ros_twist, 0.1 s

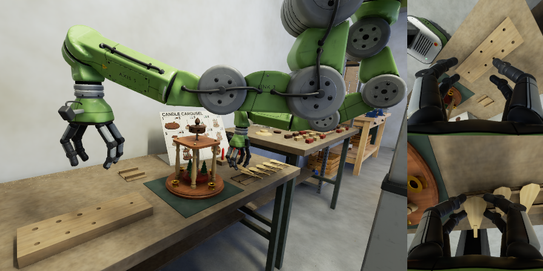R 450 -96 822, 0 2 -100, -11 -99 -2, 29, tips 19 -23 146, 18 23 146, -18 24 146, -18 -24 146. L 431 505 980, 0 -1 -100, 74 67 -1, 63, tips 19 39 146, 18 -39 147, -18 -39 147, -18 38 146. Base. Camera -91 635 1160, 71 -67 -22, -68 -74 5

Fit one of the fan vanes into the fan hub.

right_twist: {linear: {x: 0.027, y: 0.018, z: 0.142}, angular: {x: 0.35, y: -0.09, z: -1.07}}
right_gripper: {position: 0.015}
right_thumb: {thumb_x: 0.000, thumb_y: 0.000, thumb_z: 0.000}
right_index: {index_x: 0.000, index_y: 0.000, index_z: 0.000}
right_middle: {middle_x: 0.000, middle_y: 0.000, middle_z: 0.000}
right_ring: {ring_x: 0.000, ring_y: 0.000, ring_z: 0.000}
left_twist: {linear: {x: 0.000, y: 0.000, z: 0.000}, angular: {x: 0.00, y: 0.00, z: 0.00}}
left_gripper: {position: 0.062}
left_thumb: {thumb_x: 0.000, thumb_y: 0.000, thumb_z: 0.000}
left_index: {index_x: 0.000, index_y: 0.000, index_z: 0.000}
left_middle: {middle_x: 0.000, middle_y: 0.000, middle_z: 0.000}
left_ring: {ring_x: 0.000, ring_y: 0.000, ring_z: 0.000}
cmd_vel: {linear: {x: 0.000, y: 0.000}, angular: {z: 0.00}}
